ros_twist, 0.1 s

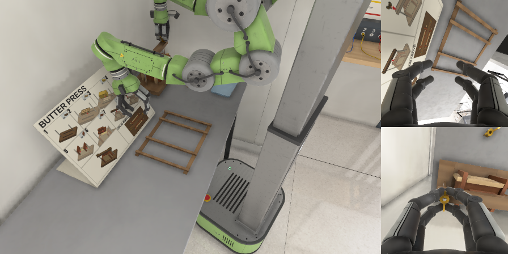R 648 -142 169, 0 0 -100, -46 89 0, 0, tips 18 -5 146, 18 8 146, -18 5 145, -18 -8 145. L 376 308 160, -27 -7 -96, -78 -57 26, 46, tips 18 30 146, 18 -31 147, -18 -31 146, -18 31 146. Base. Camera -200 742 819, 41 -54 -74, -79 -61 0

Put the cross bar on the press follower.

right_twist: {linear: {x: 0.000, y: 0.000, z: 0.000}, angular: {x: 0.00, y: 0.02, z: -0.08}}
right_gripper: {position: 0.000}
right_thumb: {thumb_x: 0.000, thumb_y: 0.000, thumb_z: 0.000}
right_index: {index_x: 0.000, index_y: 0.000, index_z: 0.000}
right_middle: {middle_x: 0.000, middle_y: 0.000, middle_z: 0.000}
right_ring: {ring_x: 0.000, ring_y: 0.000, ring_z: 0.000}
left_twist: {linear: {x: 0.000, y: 0.000, z: 0.000}, angular: {x: 0.00, y: 0.00, z: 0.00}}
left_gripper: {position: 0.046}
left_thumb: {thumb_x: 0.000, thumb_y: 0.000, thumb_z: 0.000}
left_index: {index_x: 0.000, index_y: 0.000, index_z: 0.000}
left_middle: {middle_x: 0.000, middle_y: 0.000, middle_z: 0.000}
left_ring: {ring_x: 0.000, ring_y: 0.000, ring_z: 0.000}
cmd_vel: {linear: {x: 0.000, y: 0.000}, angular: {z: 0.00}}
